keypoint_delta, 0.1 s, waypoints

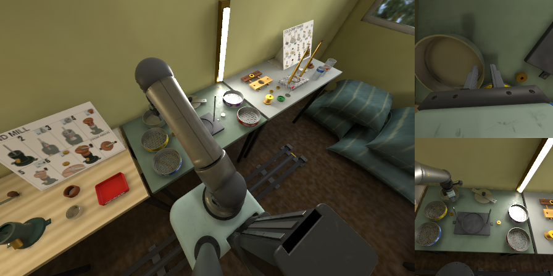R -281 681 583, 0 100 0, 90 0 -43, 26. Camera 731, 0 84 54, 100 0 0

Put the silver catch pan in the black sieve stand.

R501516501499501500499501500
